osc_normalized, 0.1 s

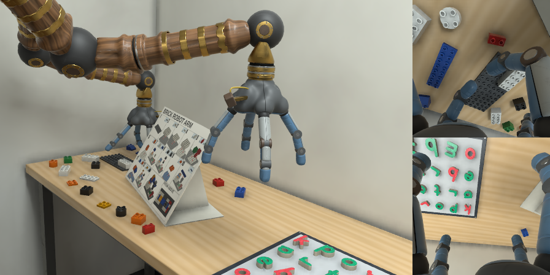R 631 26 269, 0 0 -100, 0 100 0, 195, tips 0 -110 179, 109 0 179, 0 109 179, -109 0 179. L 337 765 64, -1 -1 -100, 41 -91 0, 29, tips 0 25 163, 145 0 158, 0 -24 162, -146 0 157. Base. Camera 429 -851 540, 10 96 -25, 99 -9 5

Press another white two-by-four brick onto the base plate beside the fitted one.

[0.000, 0.000, 0.000, 0.000, 0.000, 0.000, -1.00, 0.000, 0.000, 0.000, 0.000, 0.000, 0.000, 0.000, 0.000, 0.000, 0.000, 0.000, 0.000, 0.059, 0.049, 0.005, -0.001, 0.001, -0.213, 0.70, 0.000, 0.000, 0.000, 0.000, 0.000, 0.000, 0.000, 0.000, 0.000, 0.000, 0.000, 0.000, 0.000, 0.000, 0.000]
